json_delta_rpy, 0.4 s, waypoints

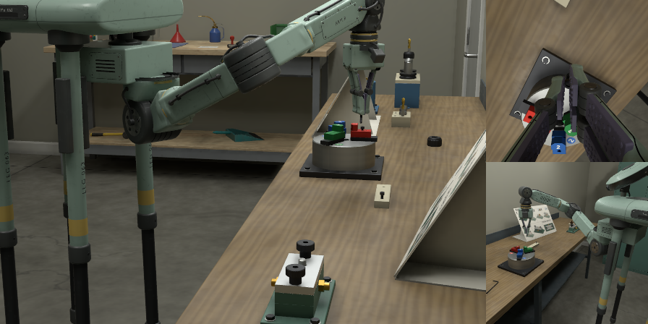R 675 214 184, 0 0 -100, -71 -70 0, 4. Base. Camera 1251 -1548 492, -44 87 -23, 89 45 -1

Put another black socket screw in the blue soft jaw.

{"arm": {"position": {"x": -79.9, "y": 99.2, "z": -7.8}, "rotation": {"roll": 0.1, "pitch": 0.1, "yaw": 0.0}, "grip": 0.00}, "base": {"forward": -0.1, "left": -0.1, "turn_left": 0.0}}
